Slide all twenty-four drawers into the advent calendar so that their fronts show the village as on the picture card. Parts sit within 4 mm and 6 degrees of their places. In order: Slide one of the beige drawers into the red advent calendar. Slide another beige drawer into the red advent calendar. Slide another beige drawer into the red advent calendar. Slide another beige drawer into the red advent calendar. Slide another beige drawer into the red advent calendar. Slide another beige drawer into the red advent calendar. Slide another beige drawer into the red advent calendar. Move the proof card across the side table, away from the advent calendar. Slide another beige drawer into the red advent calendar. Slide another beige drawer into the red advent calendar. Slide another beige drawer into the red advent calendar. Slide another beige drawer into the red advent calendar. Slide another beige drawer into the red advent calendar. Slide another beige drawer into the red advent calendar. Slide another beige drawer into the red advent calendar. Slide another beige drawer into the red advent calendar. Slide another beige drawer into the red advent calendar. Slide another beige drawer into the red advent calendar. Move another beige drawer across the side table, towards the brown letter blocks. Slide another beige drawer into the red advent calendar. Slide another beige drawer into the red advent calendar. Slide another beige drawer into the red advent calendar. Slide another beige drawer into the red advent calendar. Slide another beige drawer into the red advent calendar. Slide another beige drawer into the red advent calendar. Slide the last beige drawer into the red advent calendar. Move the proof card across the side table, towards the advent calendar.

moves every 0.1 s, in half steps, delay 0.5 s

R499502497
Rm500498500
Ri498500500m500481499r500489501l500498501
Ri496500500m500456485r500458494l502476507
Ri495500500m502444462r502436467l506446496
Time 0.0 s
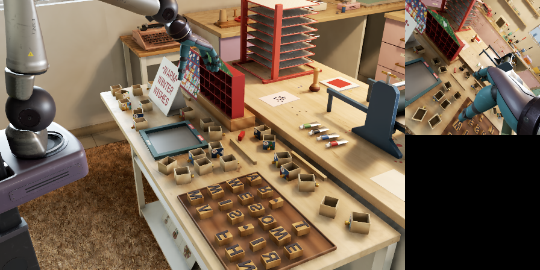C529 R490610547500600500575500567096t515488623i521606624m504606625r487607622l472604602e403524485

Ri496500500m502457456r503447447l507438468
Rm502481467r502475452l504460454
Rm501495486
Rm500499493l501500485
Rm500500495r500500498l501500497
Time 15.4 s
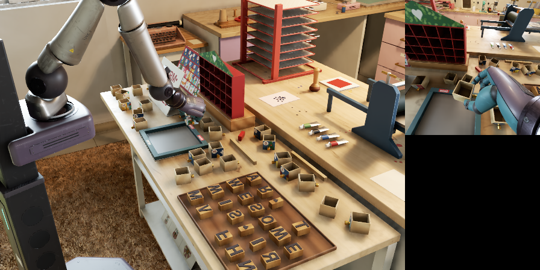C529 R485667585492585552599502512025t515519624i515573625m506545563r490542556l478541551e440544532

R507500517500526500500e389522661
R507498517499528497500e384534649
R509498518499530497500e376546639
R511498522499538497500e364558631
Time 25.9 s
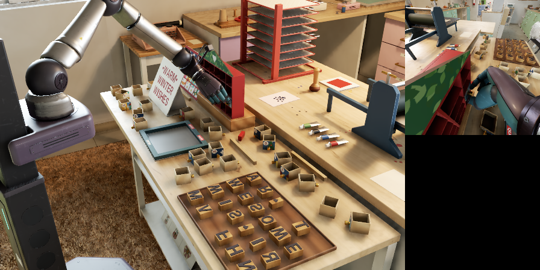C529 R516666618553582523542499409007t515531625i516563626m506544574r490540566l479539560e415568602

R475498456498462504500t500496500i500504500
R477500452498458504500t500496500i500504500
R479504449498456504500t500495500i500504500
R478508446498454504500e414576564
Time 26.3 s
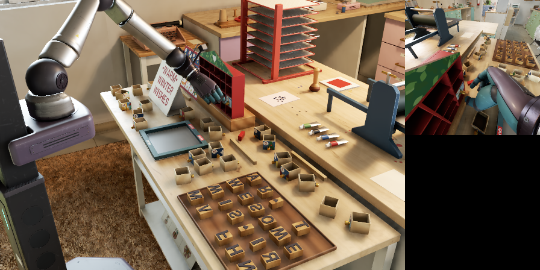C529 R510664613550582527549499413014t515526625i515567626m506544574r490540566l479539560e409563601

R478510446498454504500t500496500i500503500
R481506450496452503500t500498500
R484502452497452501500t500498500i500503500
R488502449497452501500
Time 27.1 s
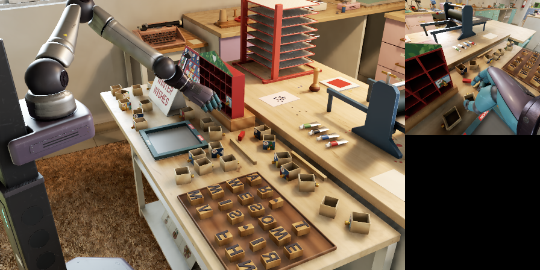C529 R502664599528585544585499447027t515517625i515576626m506544574r490540566l479539560e390584615

R491504451497452501500t500498500i500502500
R492502449497452501500
R491502448497452501500t500498500e586510472
R489504447497452501500t500499500
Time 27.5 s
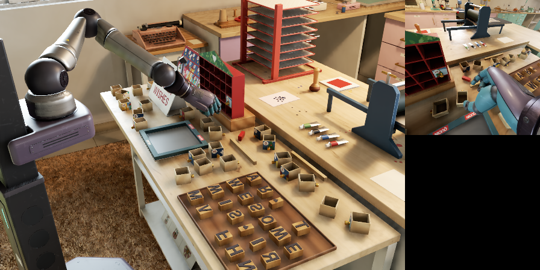C529 R499664590514586549596499473030t515516625i515578626m506544574r490540566l479539560e399594616

R488506449498452499500t500499500i499501500
R489506452498452499500i500501500
R488506453498452499500t501499500i500502500e575514462
R488508453497454501500t500499500
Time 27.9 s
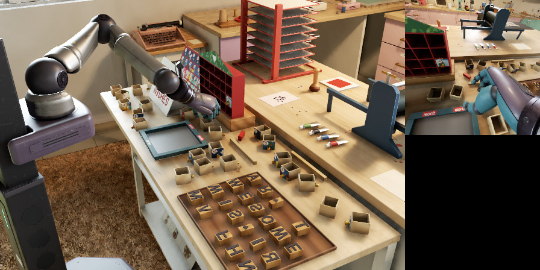C529 R497665582500587549600499500033t515514625i515580626m506544574r490540566l479539560e413597613

R486508452498454499500e567502456
R484508452498454499500t500499500e566482450
R484506452496452498500t500499500e560468448
R487506451496452498500e557464446
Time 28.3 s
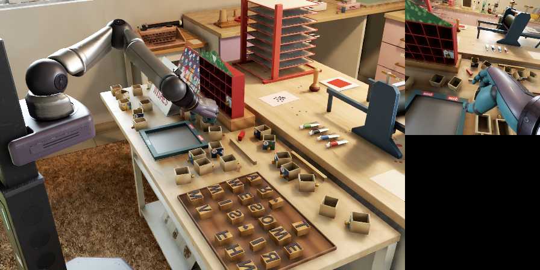C529 R495665574487588545596499528035t515513625i515581626m506544574r490540566l479539560e427601607

R486508452496452498500t500499500i500501500e552466446
R486506452498452499500e547468448
R488504453499452497500e541468449
R488506453499454497500e539468450
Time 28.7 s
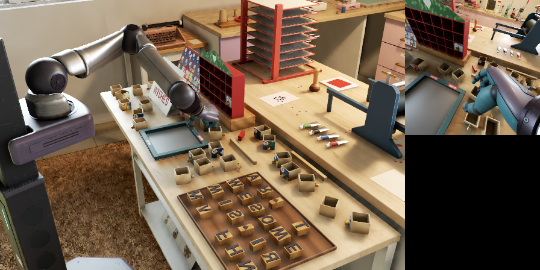C529 R492667566476589539585500553036t515512625i515582626m506544574r490540566l479539560e438601599

R488506453497454496500e533468452
R488506453497454496500e530468455
R488508453497452496500e525470455
R488508453497452496500e523468455
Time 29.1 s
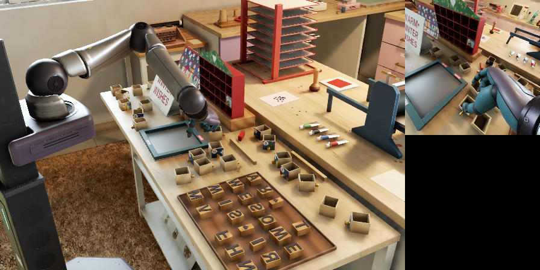C529 R489668558468590529567500575037t515511625i515583626m506544574r490540566l479539560e447597589

R486508452499452497500e520468456
R487506455500454496500e518468460
R487508455500456496500e515468463
R487510460500458496500e511466465
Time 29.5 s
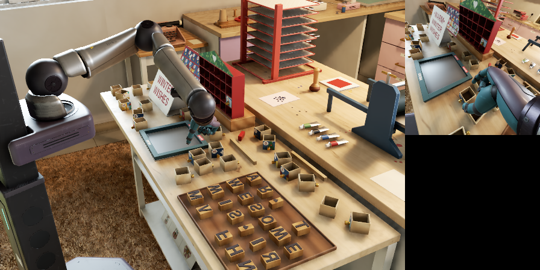C529 R487668550463591518544500590038t515511625i515583626m506544574r490540566l479539560e453594581

R489510461499462497500e508466466
R489510465499464497500e506466467
R489512468499468497500e505466469
R490516470499470497500
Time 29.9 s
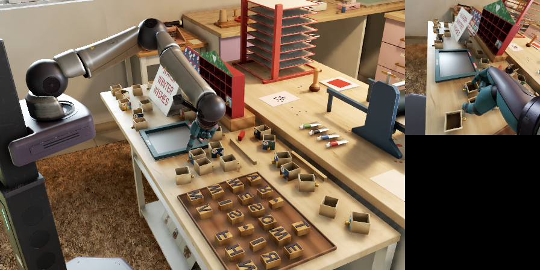C529 R485670542461592507518500598038t515511625i515583626m506544574r490540566l479539560e457590574

R490520475501474498500e505480478
R493530478501480498500e506482476
R495536484501486498500e506480471
R496538489e506484474
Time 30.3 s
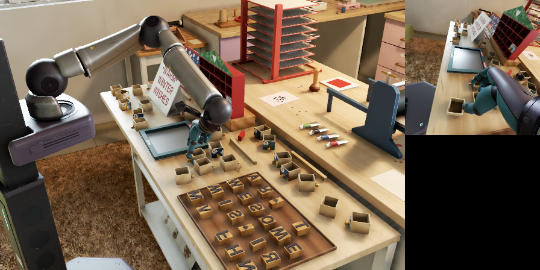C529 R483671535463593498495500600038t515511625i515583626m506544574r490540566l479539560e459586568

R497532496
R498522499
hold
hold
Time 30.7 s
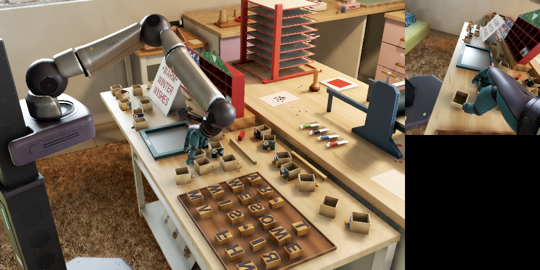C529 R482675531464593493481500598038t515511625i515583626m506544574r490540566l479539560e460585563

hold
hold
hold
hold
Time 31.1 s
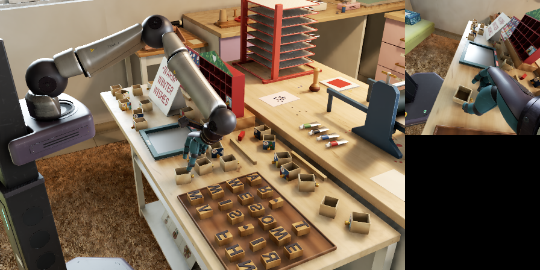C529 R481680530465593493479500598038t515511625i515583626m506544574r490540566l479539560e462586561

R497500501
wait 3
R498514499
R496528498500498500500
R496540495
R496542495
R496538495
R495530497
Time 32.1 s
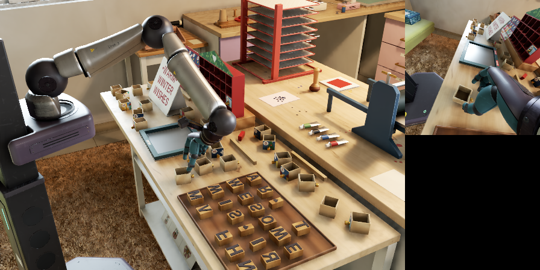C529 R481680530465593493479500598038t515511625i515583626m506544574r490540566l479539560e462586561

R496520498
hold
hold
hold
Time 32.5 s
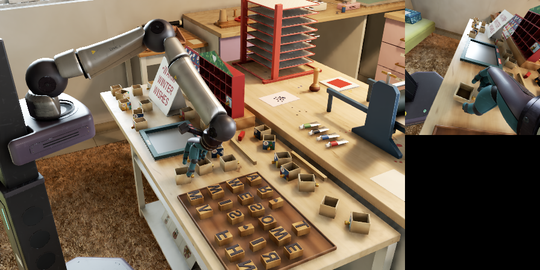C529 R481686530465593492478500598038t515511625i515583626m506544574r490540566l479539560e463590559

hold
Rt500505500i500496500
hold
Ri500496500
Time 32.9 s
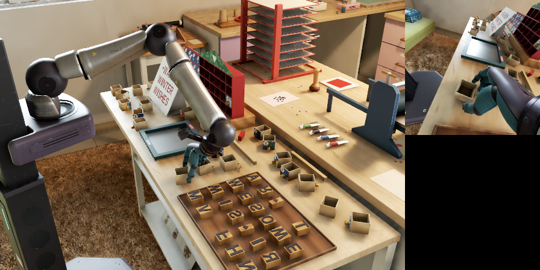C529 R481689529465593492478500598038t515511625i515583626m506544574r490540566l479539560e464591559

Rt500504500i500495500
Rt500504500i500495500
Ri500494500
Rt500504500i500494500
Rt500500499i500498500
Rt501508498i501492498m500500499r500500499l500500499
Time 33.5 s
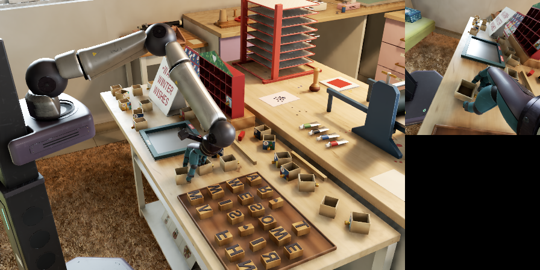C529 R481689529465593492478500598031t515515625i515579626m506544574r490540566l479539560e464591559

Rt501516497i502484496m500500497r500500497l501500497
Rt501521496i502480495
Rm500500497r500500497
Rt502521495i502480495m500500497r500500497l501500497
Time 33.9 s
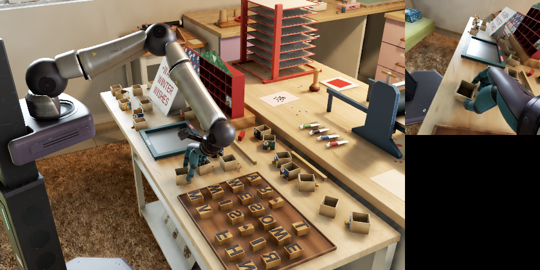C529 R481689529465593492478500598026t515518625i515574626m506544574r490540566l479539560e464591559

Rm500500497
Rm500500497r500500497
Rt502520496m500500497r500501497l500500498
hold
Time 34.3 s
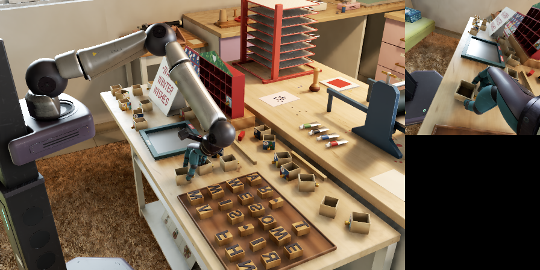C529 R481689529465593492478500598024t515519624i515573625m506544571r490540563l479539557e464591559

Rm500500497r500501497l500501498
R498498499
R499488502
R499472502m500501498r499501499l500501499
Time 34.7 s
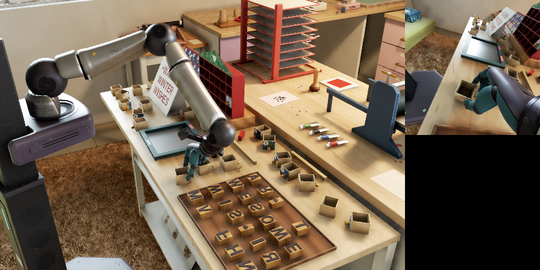C529 R481689529465593492478500598024t515520624i515573625m506544567r490540560l480539554e464591559

R498456504498502499500
R498442504498504499500
R496432507500508500500r500501499l500501499e473440513
R494424512500514500500
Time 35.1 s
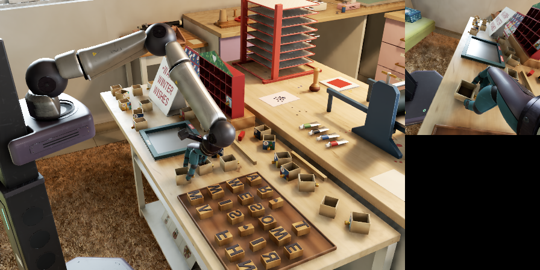C529 R481688529465593492478500598024t515519624i515573625m506544564r490541557l479540552e463591559

R494422521500524500500
R494424530500532500500e461426516
R495432540502540501500
R497442550502544501500
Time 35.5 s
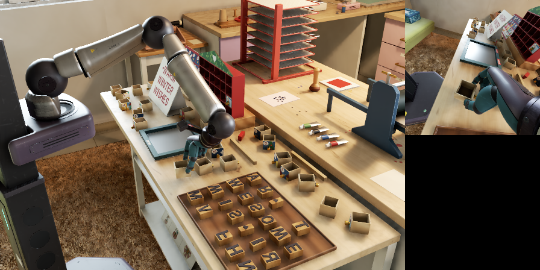C529 R481680530465593492480500598024t515519624i515573625m506545563r490542556l479541551e461584560

R500450558500546500500e450436528
R500452563500546500500
R499454564501546498500
R498456562501546498500
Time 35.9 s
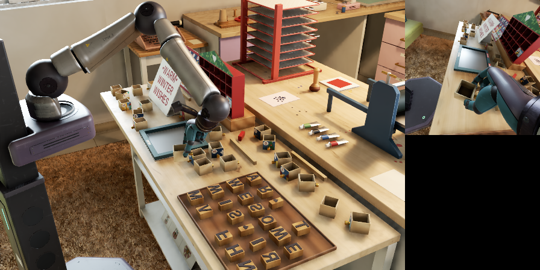C529 R480667535464593498496500600024t515519624i515573625m506545563r490542556l478542551e455573563

R493460562501546498500e427438533
R492462563501546498500
R493466566500546500500
R494468569500546500500
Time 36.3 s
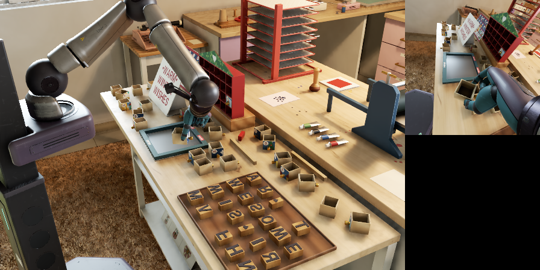C529 R480658546465593508523500597024t515519624i515573625m506545563r490542556l478542551e448564568

R493470566500546500500e406446531
R493470566501548498500
R492472565501548498500
R492476565501546498500e394454523
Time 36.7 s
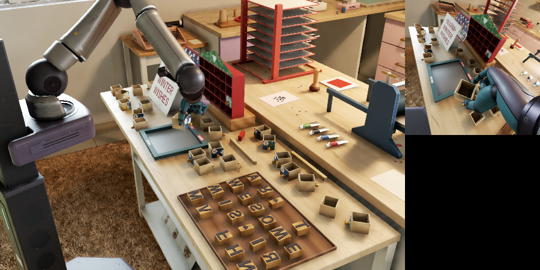C529 R480651557469594517548500587024t515519624i515573625m506545563r490542556l478542551e436555573

R492480565501546498500
R491484567500546500500
R491486567500548500500
R491488567500548500500
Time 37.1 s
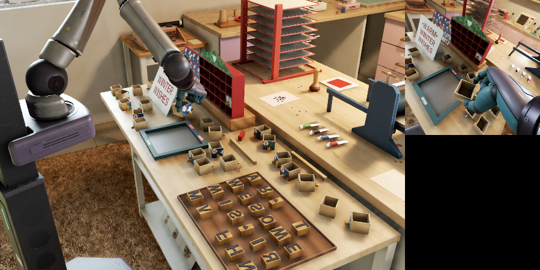C529 R479646569475594525571500571024t515519624i515573625m506545563r490542556l478542551e422548579

R492488568501546498500e389480506
R492488568499546497500
R491488570498546499500t501520495r500501500
R491490571500548500500
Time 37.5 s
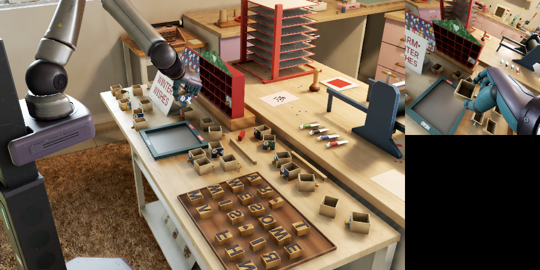C529 R479642581483594530587500549024t515519624i515573625m506545563r490542556l478542551e406543583

R493494571500548500500
R496498570501548498500
R498498571499546497500e421532532
R499500573501546498500
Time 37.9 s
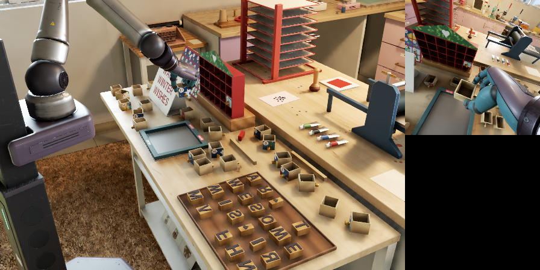C529 R478640593492594533597500523024t515519624i515573625m506545563r490543556l478542551e389541585

R499500573501546498500
R497502572501548498500
R495502567500548500500
R493504566500550500500
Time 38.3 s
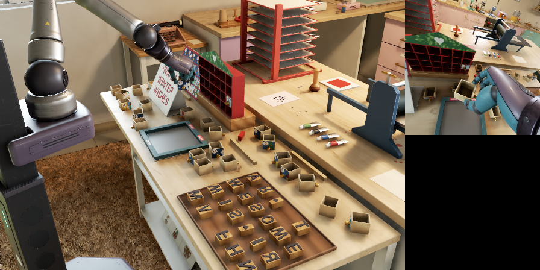C529 R477639605501594534600500496024t515520624i515573625m506545563r490543556l478542551e377543588

R495506567500550500500
R496508570500548500500
R498510571500548500500
R500512570500548500500
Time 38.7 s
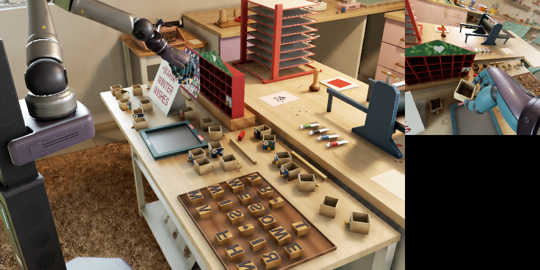C529 R477638618511594532595499470024t515520624i515573625m506545563r490543556l478542551e361565604

R503512569500548500500e534578526
R503512569501546498500
R502512566500542500500
R502510562500538500500
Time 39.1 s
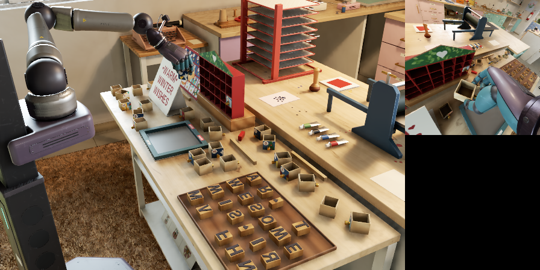C529 R477639630519594527583499444024t515520624i515573625m506545563r490543556l478542551e356588612

R508508556502536501500
R510508550502532501500
R517508547502528501500
R522506545500522500500
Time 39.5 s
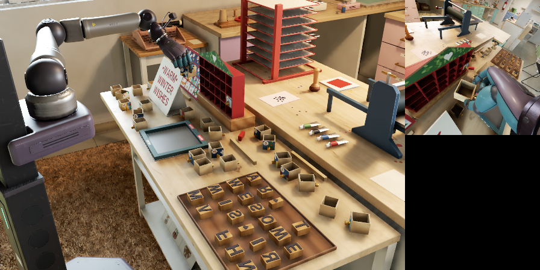C529 R478641642526594520565498424024t515520624i515573625m506545563r490543556l478542551e362601616

R529506540500516500500
R532506530
R533504519502504501500
R528500512
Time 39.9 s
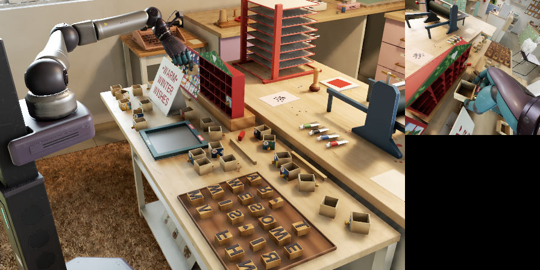C529 R479642651530594515549498413024t515520624i515573625m506545563r490543556l478542551e374605619

R520498506
hold
hold
hold
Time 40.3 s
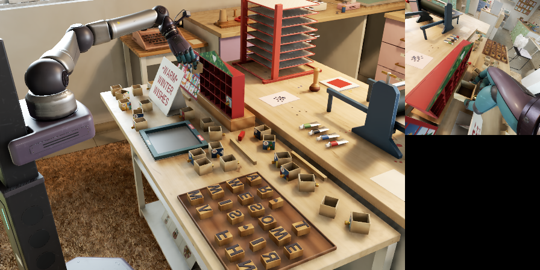C529 R485643657531594512542498409024t515520624i515573625m506545563r490543556l478542551e386605619

hold
hold
hold
R501500494
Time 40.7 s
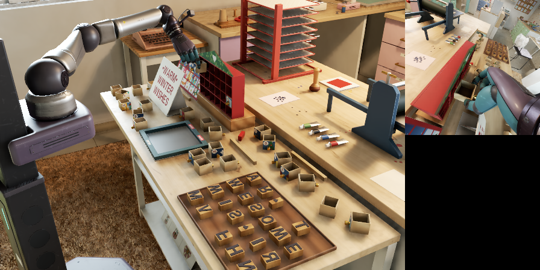C529 R487643659530594513542499409024t515520624i515573625m506545563r490543556l478542551e389605619

hold
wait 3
R501502498502500496500
R504502497505500491500
R504502497505500489500e484508501
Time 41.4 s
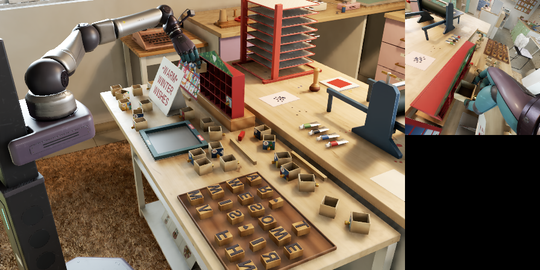C529 R487643658530594513542499409024t515520624i515573625m506545563r490543556l478542551e389604619

R502502496505500489500
R502502496
hold
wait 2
R502500496503500499500
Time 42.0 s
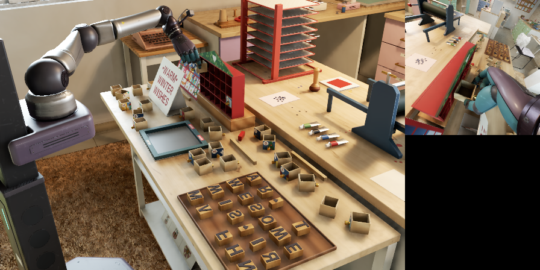C529 R488643658535593515542499409024t515520624i515573625m506545563r490543556l478542551e387606619

R504500497
R505502498503498499500
R507502499
R509500500
R510500503
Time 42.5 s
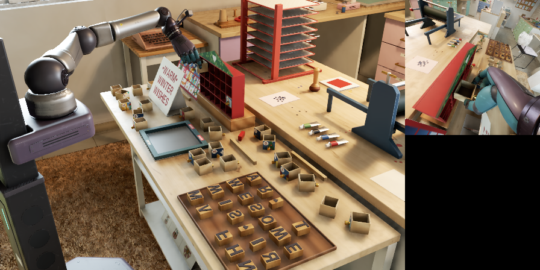C529 R488643658537592516542499409024t515520624i515573625m506545563r490543556l478542551e386607619

R514498503
R516500504
R518500505
R518500505
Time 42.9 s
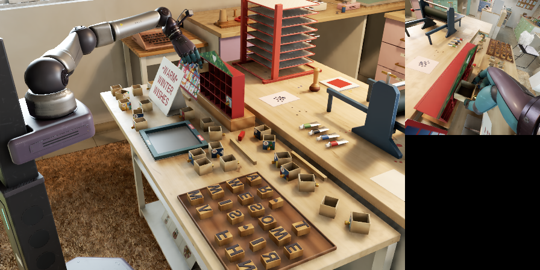C529 R489643659537591517543500410024t515520624i515573625m506545563r490543556l478542551e387607619

R518500505
R518502505
R513502502
hold
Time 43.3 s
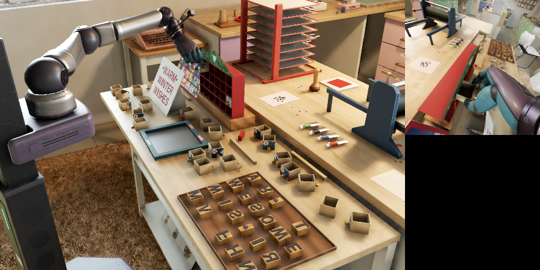C529 R492643660537591517543500410024t514520624i515573625m506545563r490543556l478542551e390607619

hold
hold
Rt501515497i502485497
Rt500505499i500495499
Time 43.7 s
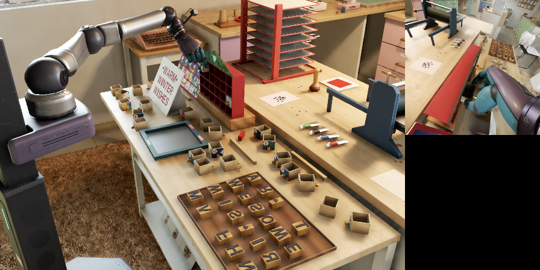C529 R495643661537591517543500410024t514519624i515572625m506545563r490543556l478542551e395606618

Rt500499500i500501500
Rt500497500i500503500
Rt500496500i500505500
Rt501495500i500507500m500499505r500498503l500498504
Ri500505500m500498507r500497504l500499503
Rt501499500m500498508r500499505l501498506
R497502496m500500506r500499503l500499503
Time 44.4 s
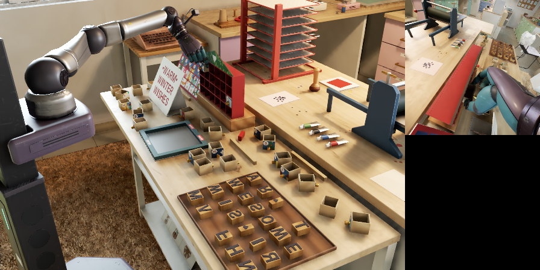C529 R495643661537591517543500410027t514517624i515574625m506545563r490543556l478542551e395606618

R488502494505500491500m500501504l500500502
R474504489508500484500m500501503r500500502l500500502
R464504486512500477500r500500502
R465504485511500474500
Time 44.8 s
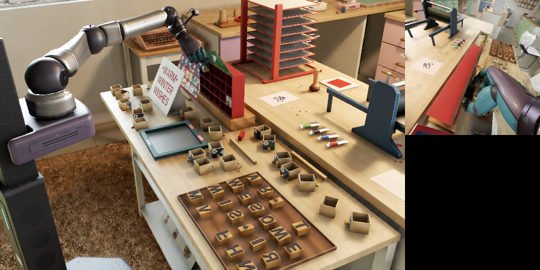C529 R495643661537591517543500410034t515513624i515580625m506543568r490541559l478540554e395606618

R478502486507500481500r500500502l500500502
Rr500500502
Rr500500502
R499502497
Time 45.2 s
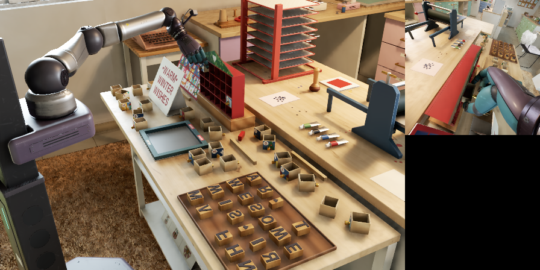C529 R493643661542589520543500410034t515513624i515580625m506544574r490541562l478540557e386609619

Rt500506500i500494500m500500499l501500500
R496500498t500503500i500496500m500500501r500500501
Rt501507500i501493500m500500499r500499500
Rt500503500i500496500m500500501r500500501
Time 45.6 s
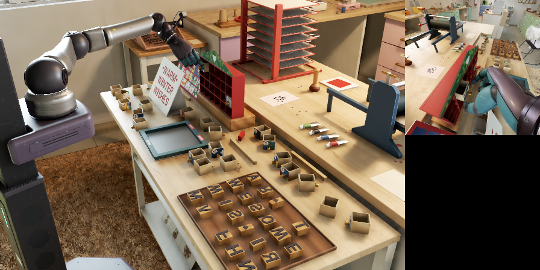C529 R490643659550583523543499410034t515513624i515580625m506544574r490541565l478539559e378612619

Rt500510500i500488500
R501500498t500510500i500489500
Rt500510500i501488500
Rt500509500i500495500
